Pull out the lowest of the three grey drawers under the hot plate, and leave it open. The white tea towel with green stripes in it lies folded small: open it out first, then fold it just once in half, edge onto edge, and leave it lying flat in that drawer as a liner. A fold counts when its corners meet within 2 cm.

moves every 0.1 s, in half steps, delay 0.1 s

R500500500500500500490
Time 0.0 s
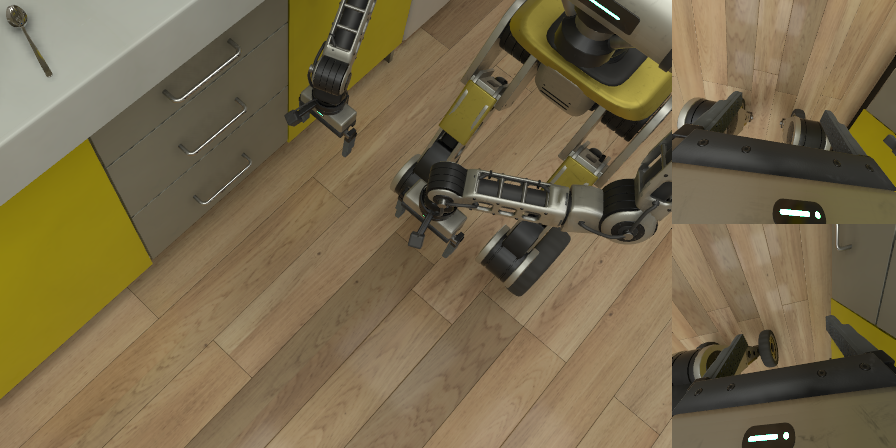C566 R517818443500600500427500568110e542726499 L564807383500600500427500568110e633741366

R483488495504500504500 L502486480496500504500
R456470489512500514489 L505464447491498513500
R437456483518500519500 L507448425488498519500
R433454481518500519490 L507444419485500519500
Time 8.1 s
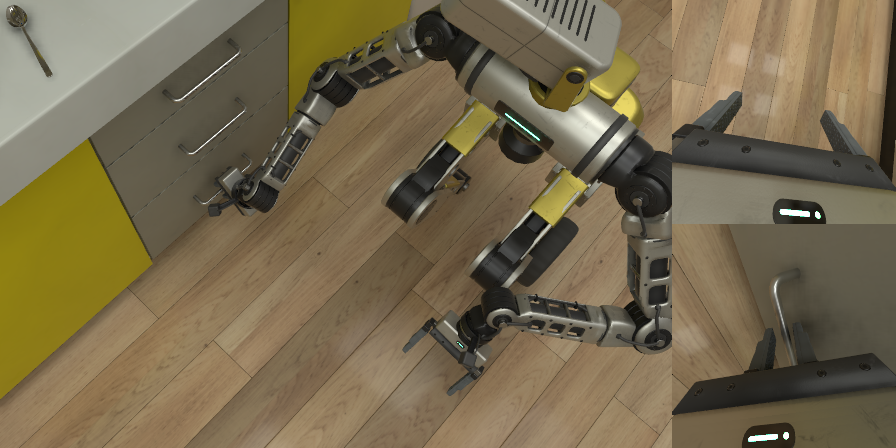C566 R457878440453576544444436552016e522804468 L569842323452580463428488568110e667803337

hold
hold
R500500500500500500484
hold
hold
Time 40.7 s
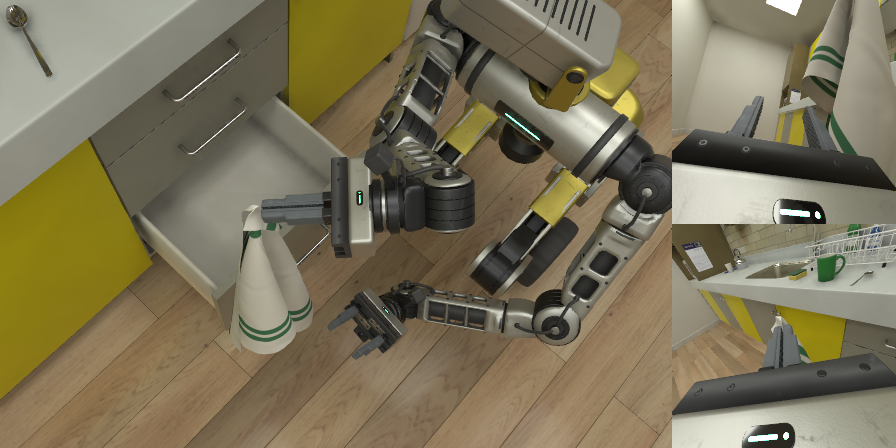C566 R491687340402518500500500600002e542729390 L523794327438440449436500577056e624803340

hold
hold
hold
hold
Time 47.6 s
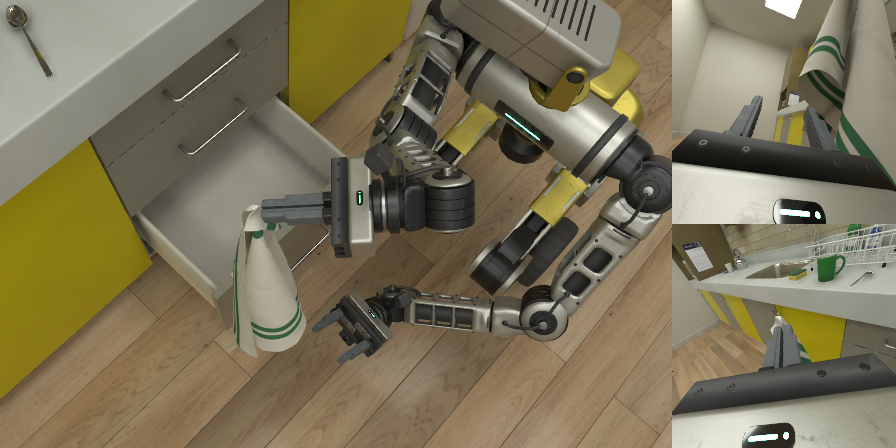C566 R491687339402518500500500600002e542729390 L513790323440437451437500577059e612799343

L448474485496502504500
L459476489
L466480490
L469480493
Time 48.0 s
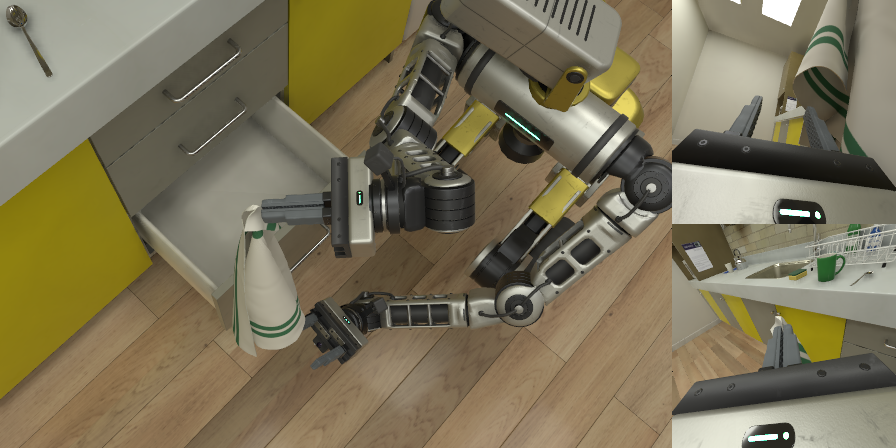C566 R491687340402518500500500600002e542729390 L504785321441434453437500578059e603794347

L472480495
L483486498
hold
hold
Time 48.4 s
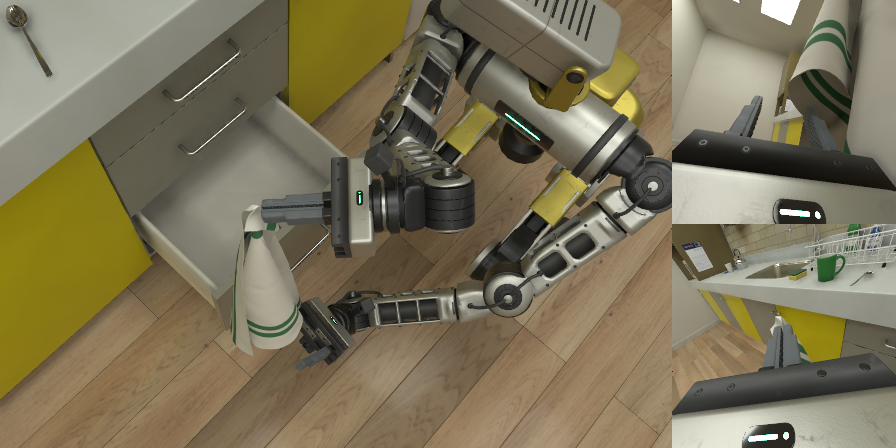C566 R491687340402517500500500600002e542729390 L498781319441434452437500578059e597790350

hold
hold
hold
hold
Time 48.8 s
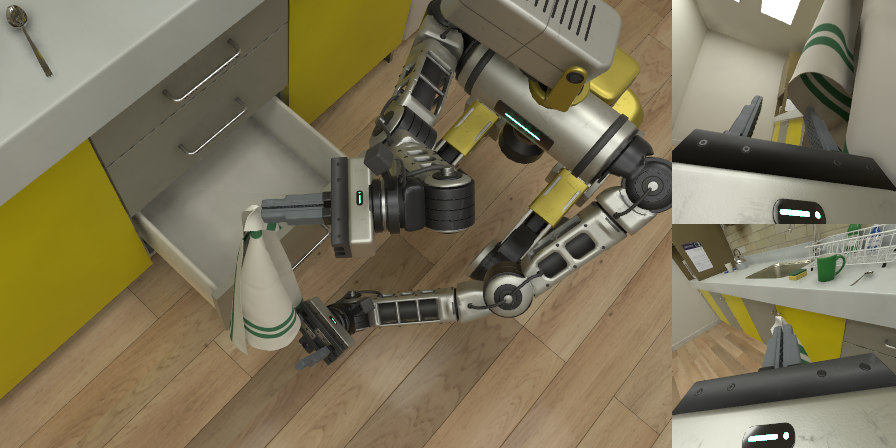C566 R491687340402518500500500600002e542729390 L498781319441435452437500578059e597790350

hold
hold
hold
hold
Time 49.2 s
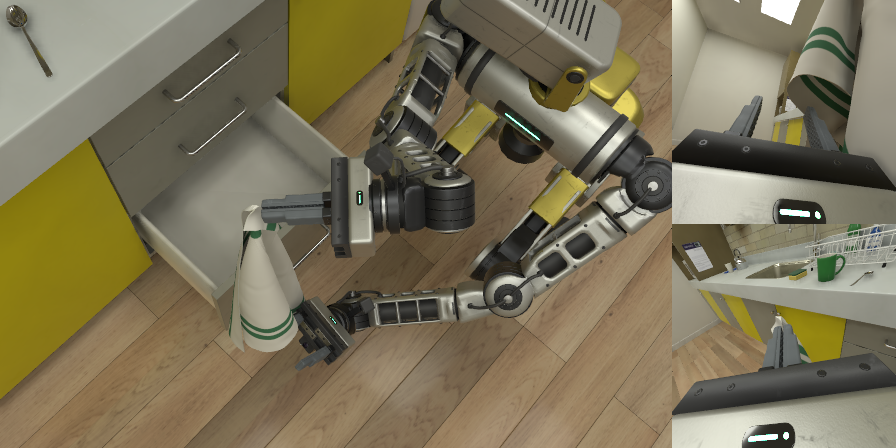C566 R491687340402518500500500600002e542729390 L498781319441435452437500578059e597790349

hold
hold
hold
hold
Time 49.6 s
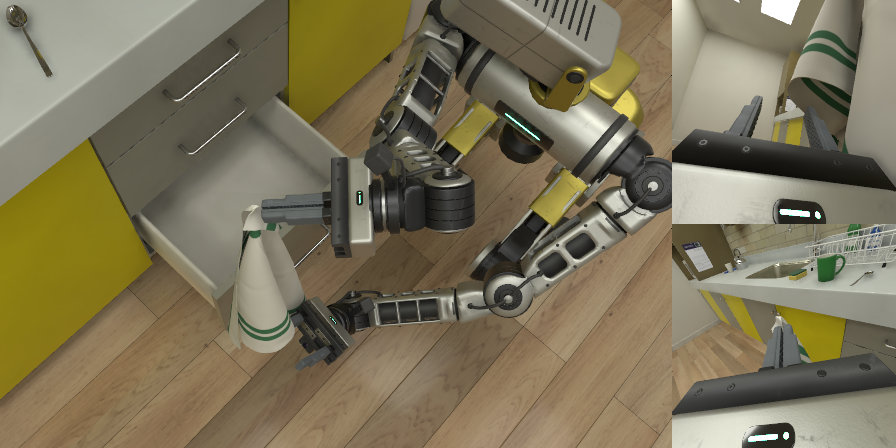C566 R491687340402518500500500600002e542729390 L498781319441435452437500578059e598790349

hold
hold
hold
hold
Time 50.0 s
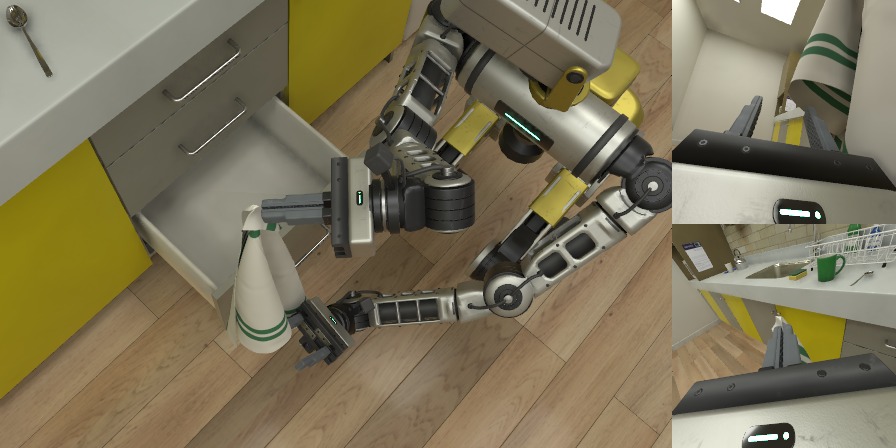C566 R491687340402518500500500600002e542729390 L498781319441435452437500578059e597790349

hold
hold
hold
hold
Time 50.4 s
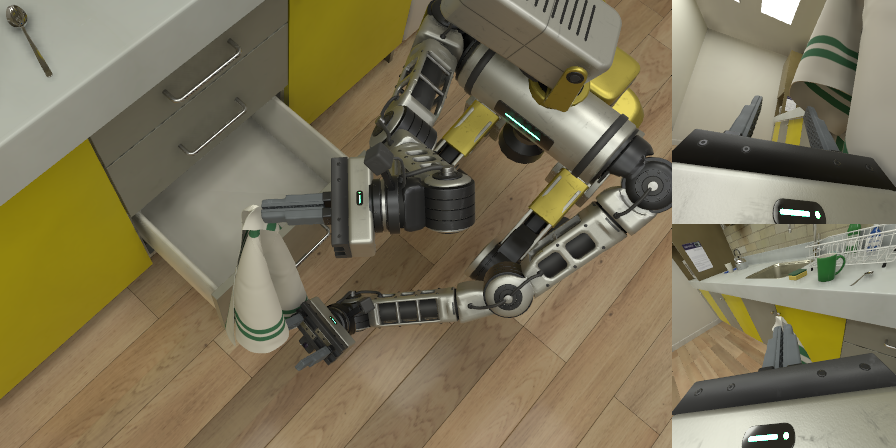C566 R491687340402518500500500600002e542729390 L498781319441435452437500578059e597790349

hold
L503478503
L506456505
L509444508500498500500
L510446512500498500491
L515458519501500499500e524502474
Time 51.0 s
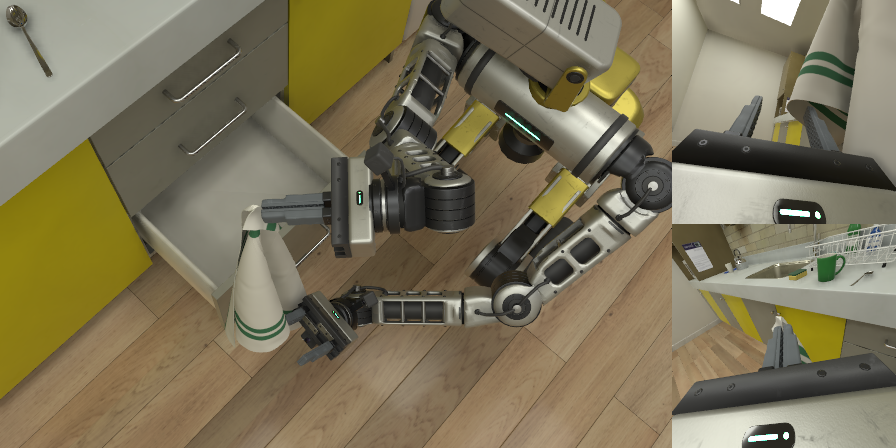C566 R491687340402517500500500600002e542729390 L500772321441435452436500577059e602791343

L521472525504500496492e529508478
L525482532505498494500
L528486534505498494494
L527492536504500496500
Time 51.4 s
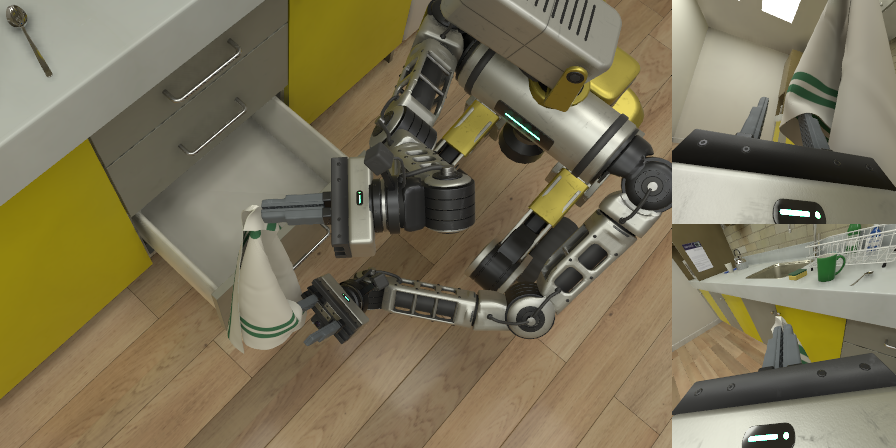C566 R491687340402517500500500600002e542729390 L504767326440438450436500577043e607792340

L525496534503500497496
L525498534
L525498532
L515500519
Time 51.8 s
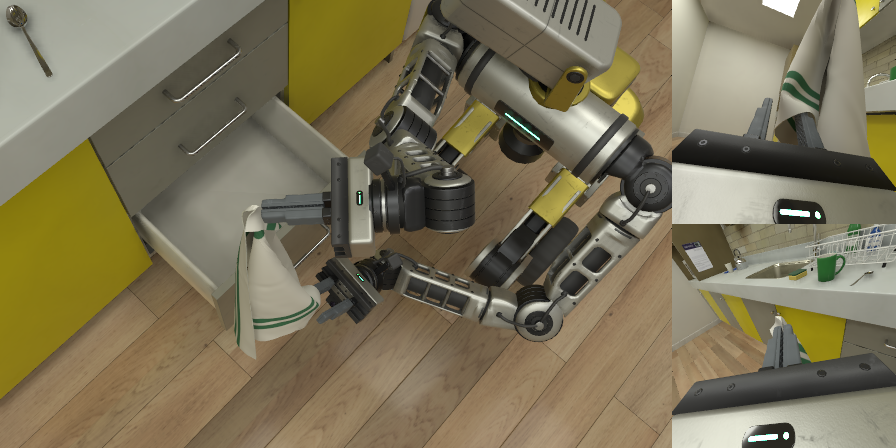C566 R491687340402518500500500600002e542729390 L510766334438441448436500577033e613797341

L505500507
hold
hold
hold
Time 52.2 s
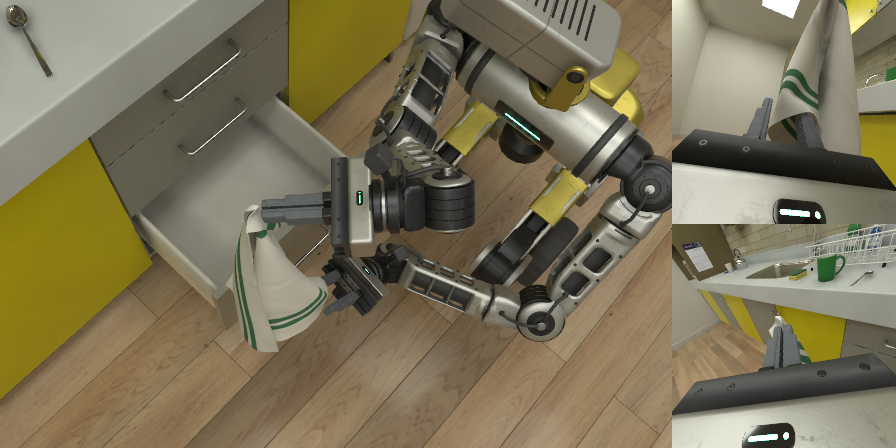C566 R491687340402518500500500600002e542729390 L511766336438441448436500577033e613798341

hold
hold
hold
hold
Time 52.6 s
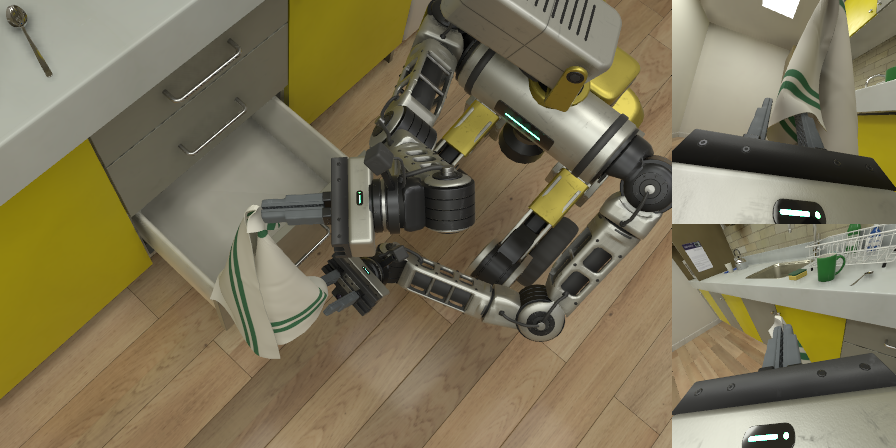C566 R491687340402518500500500600002e542729390 L511766336438441448436500577033e613798341

hold
hold
hold
hold
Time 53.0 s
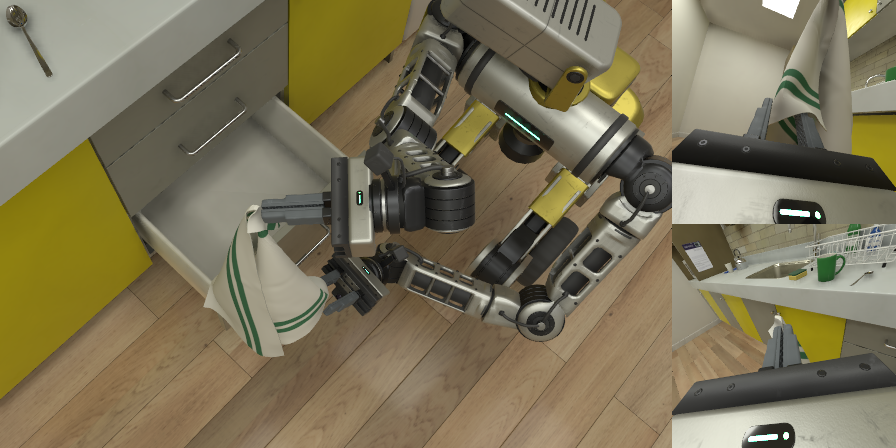C566 R491687340402518500500500600002e542729390 L511766336438441448436500577033e613798341

hold
hold
hold
hold
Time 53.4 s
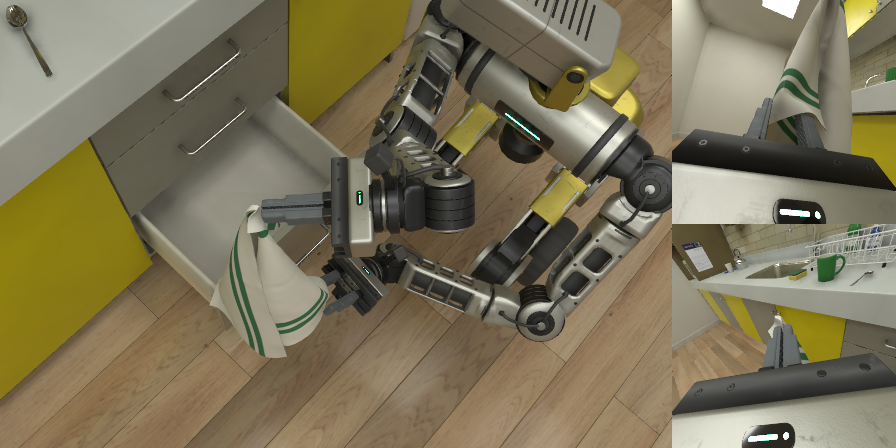C566 R491687340402518500500500600002e542729390 L511766336438441448436500577033e613798341

hold
hold
hold
hold
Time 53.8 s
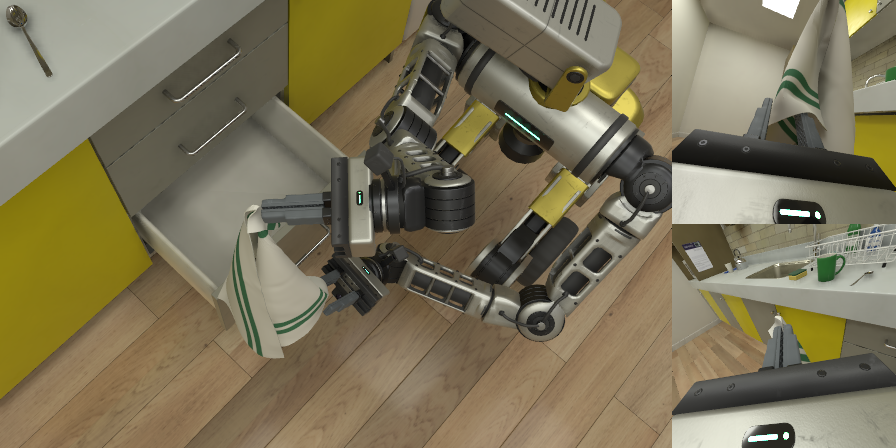C566 R491687340402518500500500600002e542729390 L511766336438441448436500577033e613798341

hold
hold
hold
hold
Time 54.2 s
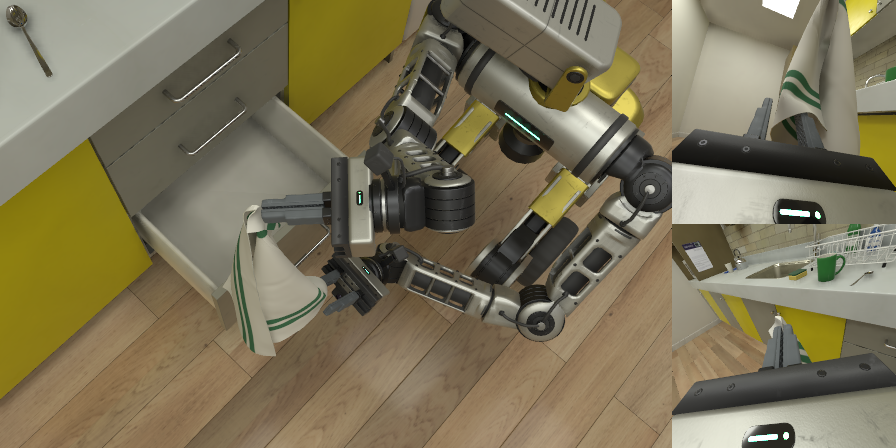C566 R491687340402518500500500600002e542729390 L511766336438441448436500577033e613798341

hold
hold
hold
hold
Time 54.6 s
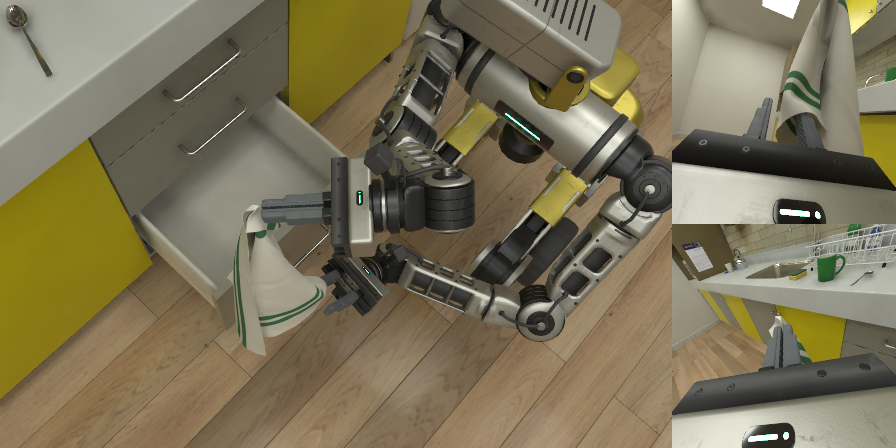C566 R491687340402518500500500600002e542729390 L511766336438441448436500577033e613798341

hold
hold
hold
hold
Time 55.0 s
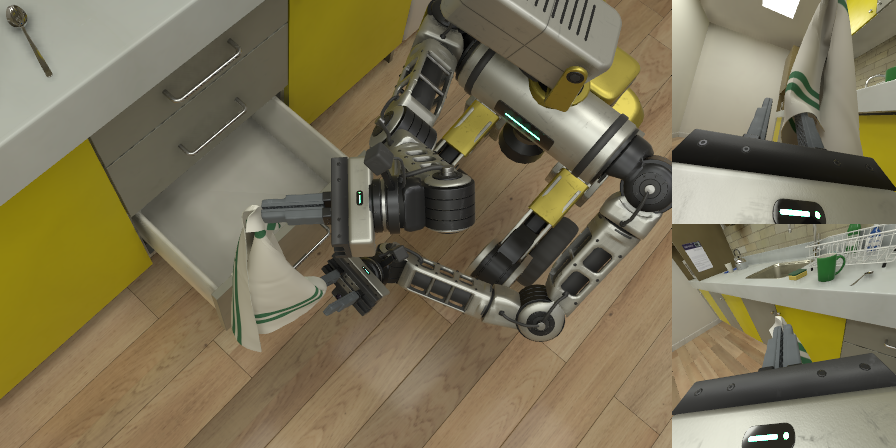C566 R491687340402518500500500600002e542729390 L511766336438441448436500577033e613798341

hold
hold
hold
hold
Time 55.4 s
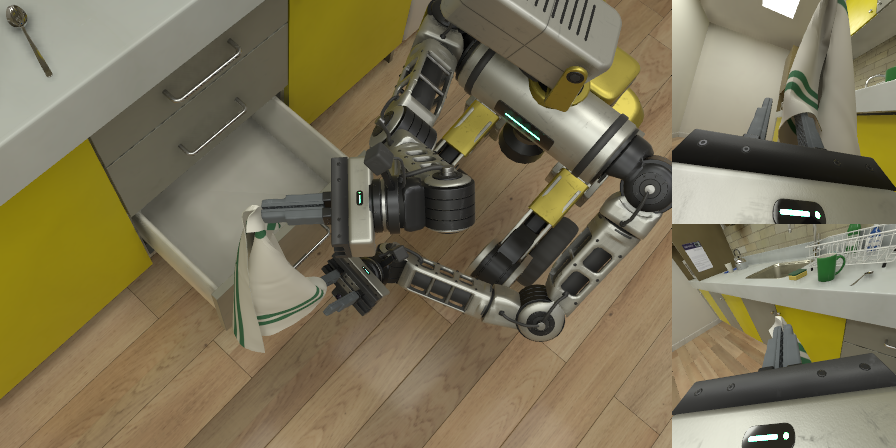C566 R491687340402518500500500600002e542729390 L511766336438441448436500577033e613798341

hold
hold
hold
hold
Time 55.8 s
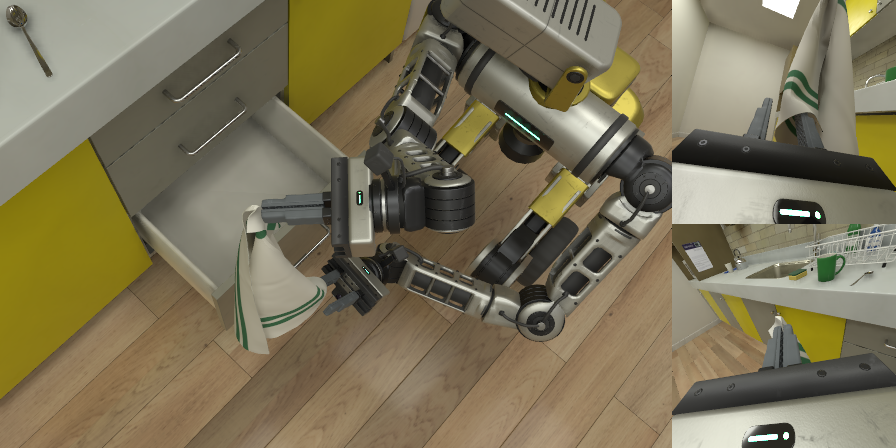C566 R491687340402518500500500600002e542729390 L511766336438441448436500577033e613798341

hold
hold
hold
hold
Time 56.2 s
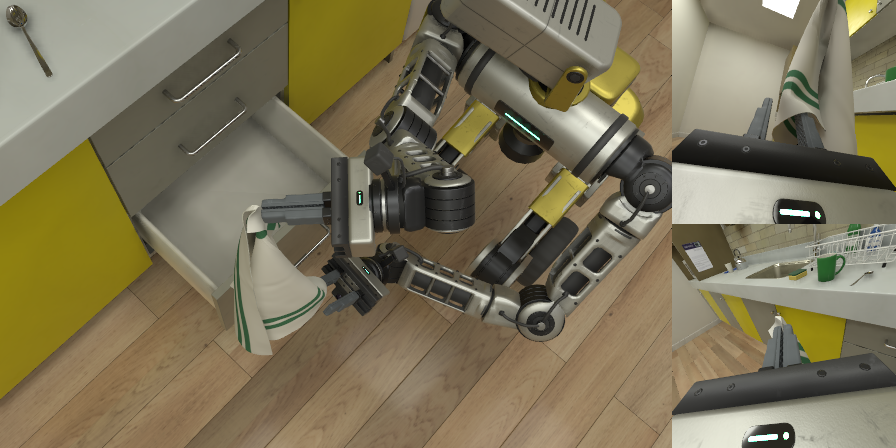C566 R491687340402518500500500600002e542729390 L511766336438441448436500577033e613798341

hold
hold
hold
hold
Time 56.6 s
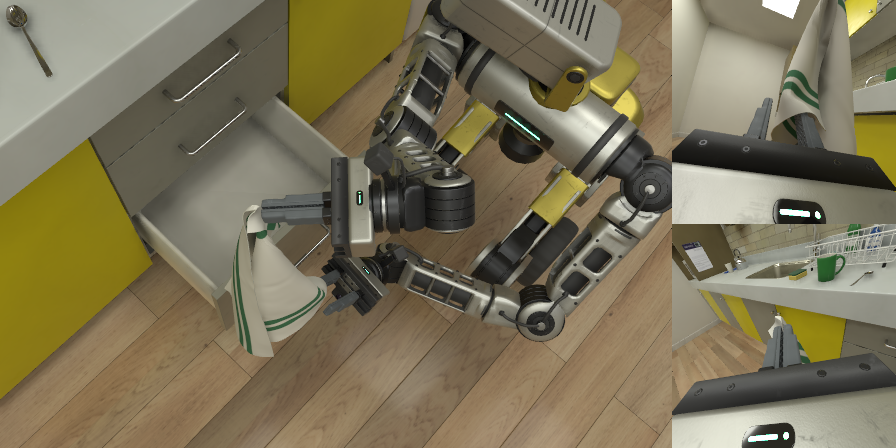C566 R491687340402518500500500600002e542729390 L511766336438441448436500577033e613798341

hold
hold
hold
hold
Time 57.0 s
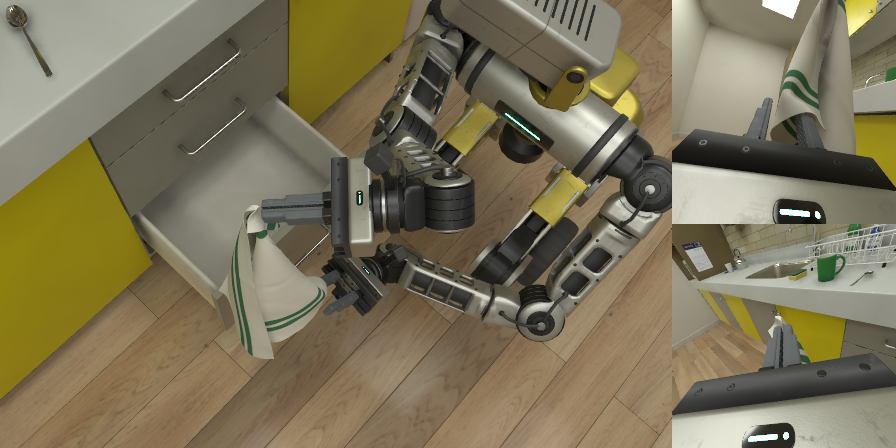C566 R491687340402518500500500600002e542729390 L511766336438441448436500577033e613798341

hold
L500500500500500500484
hold
hold
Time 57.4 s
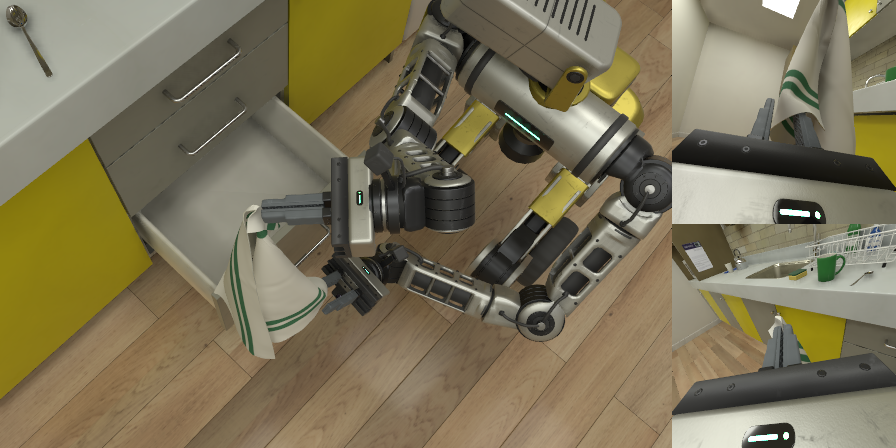C566 R491687340402518500500500600002e542729390 L511766336438441448436500577016e613798341

hold
hold
hold
hold
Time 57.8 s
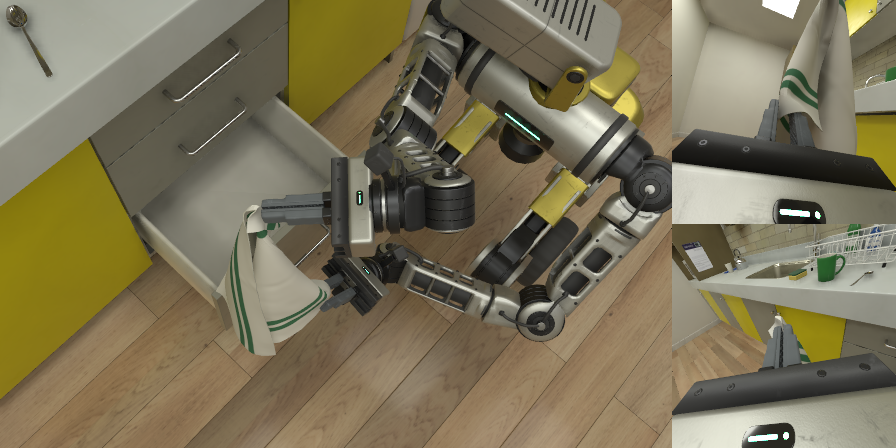C566 R491687340402518500500500600002e542729390 L511766336438441448436500577017e613798341

hold
hold
hold
hold
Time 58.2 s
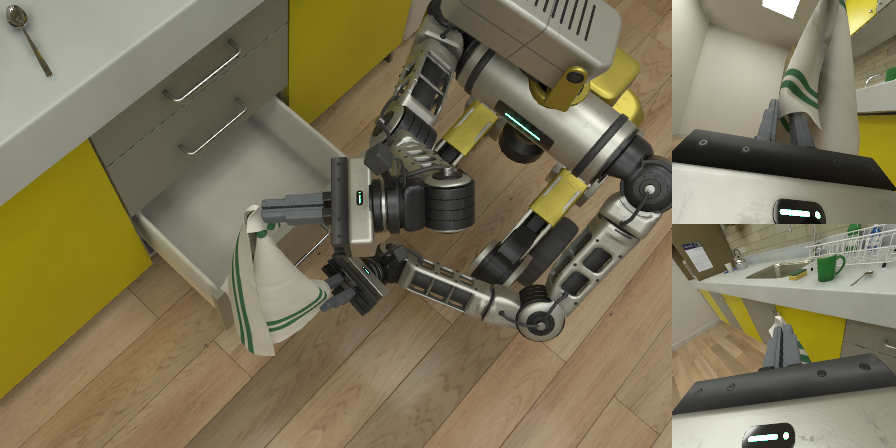C566 R491687340402518500500500600002e542729390 L511766336438441448436500577017e613798341

hold
hold
hold
hold
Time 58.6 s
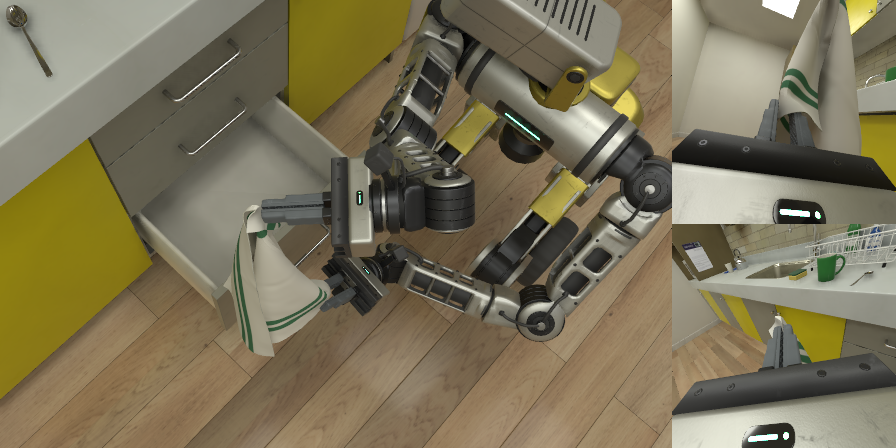C566 R491687340402518500500500600002e542729390 L511766336438441448436500577017e613798341

hold
hold
hold
hold
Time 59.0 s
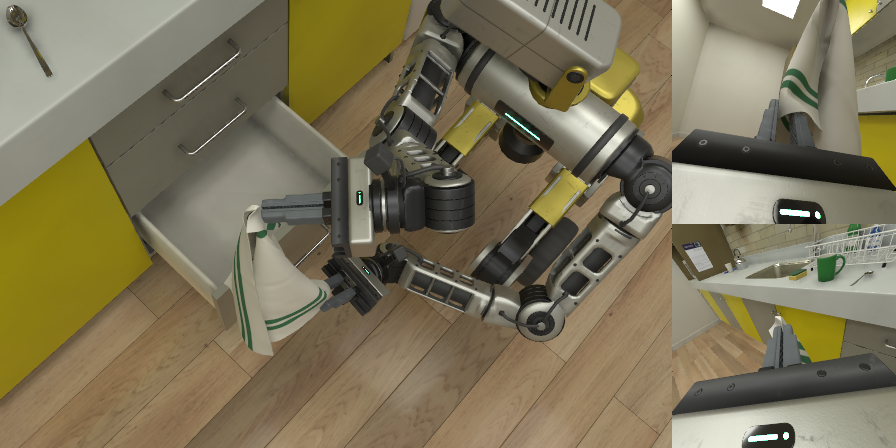C566 R491687340402518500500500600002e542729390 L511766336438441448436500577017e613798341

hold
hold
hold
hold
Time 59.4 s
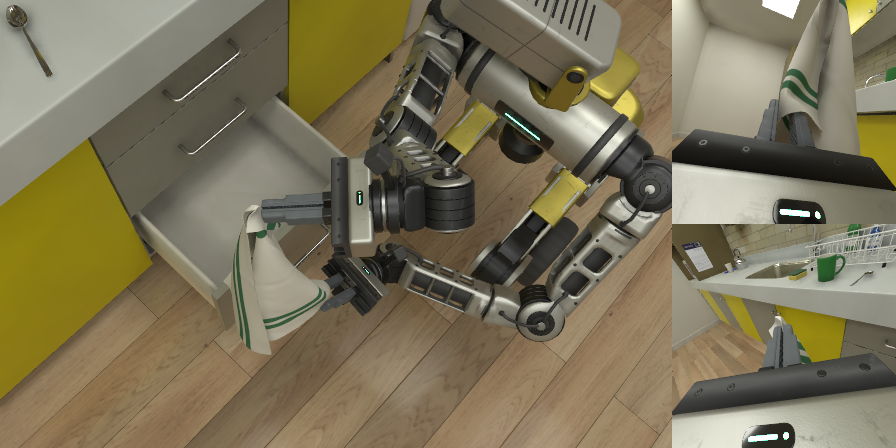C566 R491687340402518500500500600002e542729390 L511766336438441448436500577017e613798341

hold
L500500500500500500483
hold
hold
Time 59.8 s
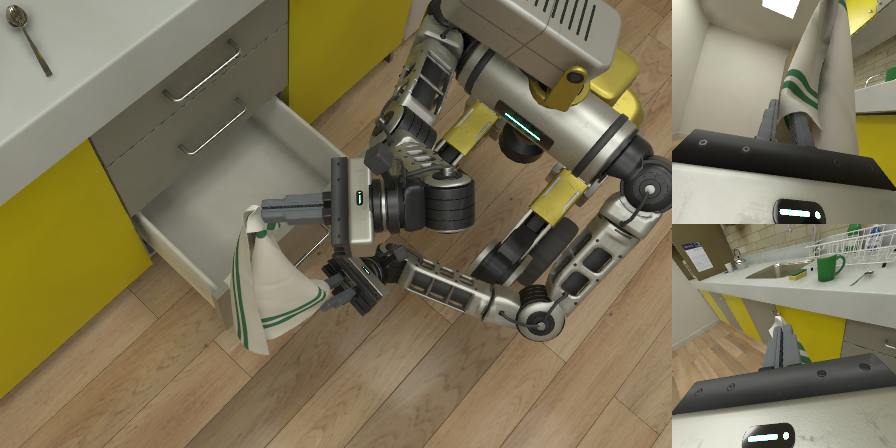C566 R491687340402518500500500600002e542729390 L511766336438441448436500577008e613798341

hold
hold
hold
R500496500 L500498500
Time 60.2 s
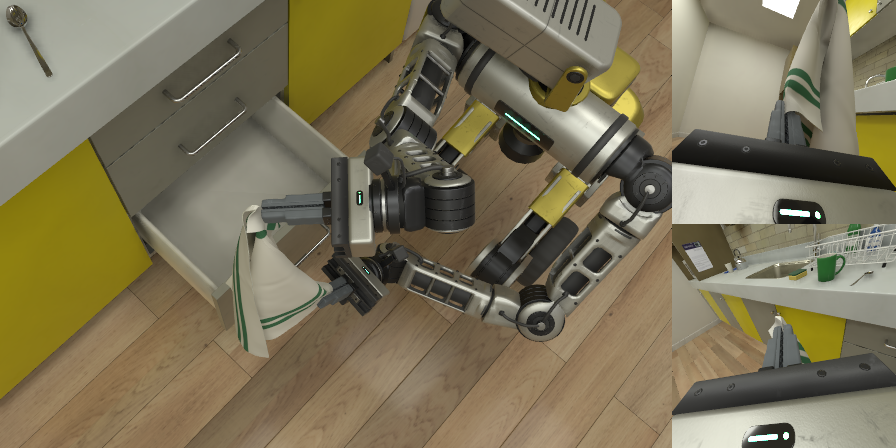C566 R491687340402518500500500600002e542729390 L511766336438441448436500577002e613798341

R500488500e499484501 L500488500e500486497
R500476500e499472501 L500476500e500472497
R501462501e499460501 L500464500e499462499
R501454499e504450501 L500454500e500458500
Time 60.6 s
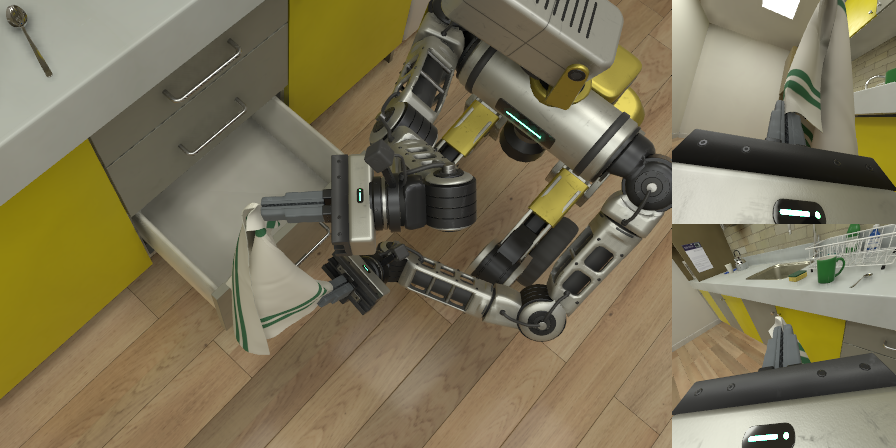C566 R491683340402518500500500600002e542723390 L511762336438441448436500577002e613793340

R500446500e507444501 L501446501e499456499
R500452500e504450501 L500452500e499458499
R500462500e500460500 L500460500e500460500
R500464500e500462500 L500462500e500460500
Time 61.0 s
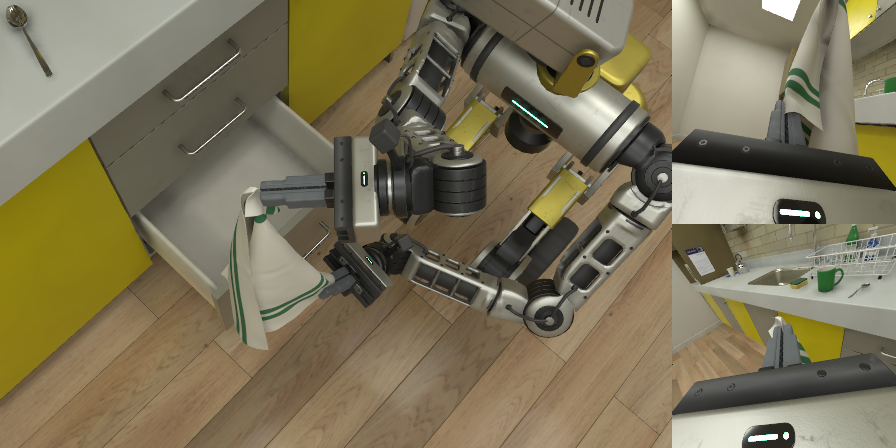C566 R491674339402518500500500600002e543715390 L511752336438441448436500577002e613786340

R500462500e500462500 L500462500e501462501
R500460500e500460500 L500462500e500460500
R500460500e500460500 L500460500e500460500
R500460503e500460500 L500460500e500460500
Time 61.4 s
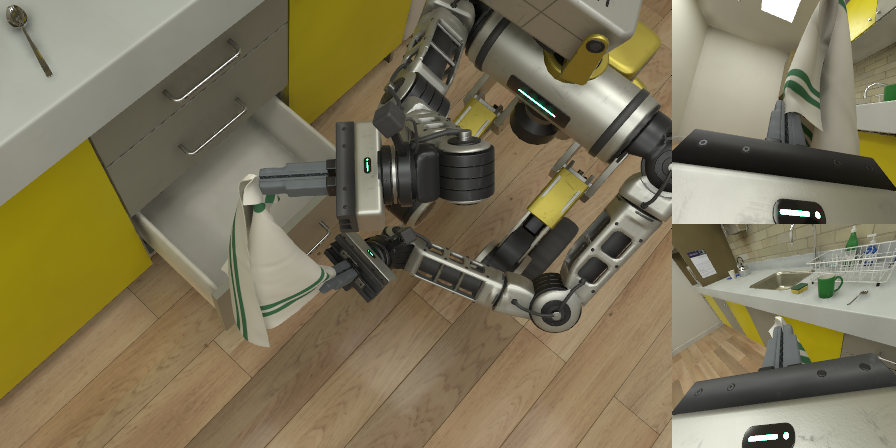C566 R491666339402518500500500600002e543707390 L511744336438441448436500577002e613778340

R500462500e500460500 L500462500e500462500
R500464500e500462500 L500464500e501462501
R500462500e500462500 L500462500e501460501
R500460500e500460500 L500460500e500460500
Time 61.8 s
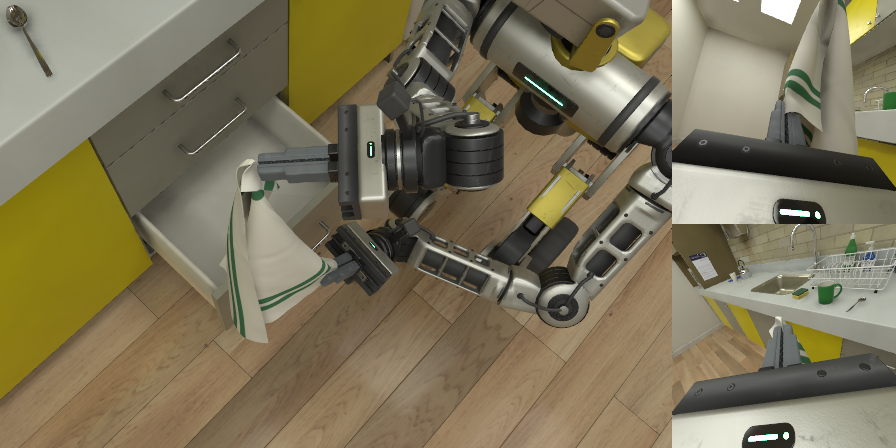C566 R491656339402518500500500600002e543696390 L511735336438441448436500577002e613767340

R500464500e499464499 L500464500e499460501
R500476500e494476497 L500476500e500464503
R499490501e496492496 L500490500
hold
